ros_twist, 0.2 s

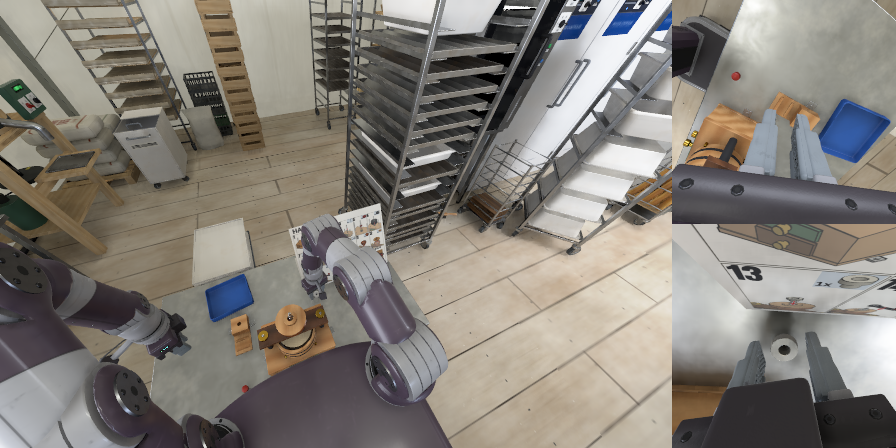R 458 -125 31, -1 0 -100, 24 -97 0, 44. L 334 281 281, 0 0 -100, 94 34 0, 18. Base. Camera 17 -30 937, 63 -27 -73, -39 -92 0

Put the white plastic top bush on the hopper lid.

right_twist: {linear: {x: 0.001, y: -0.001, z: -0.013}, angular: {x: 0.00, y: 0.00, z: 0.00}}
right_gripper: {position: 0.044}
left_twist: {linear: {x: 0.000, y: 0.000, z: 0.000}, angular: {x: 0.00, y: 0.00, z: 0.00}}
left_gripper: {position: 0.018}
cmd_vel: {linear: {x: 0.000, y: 0.000}, angular: {z: 0.00}}
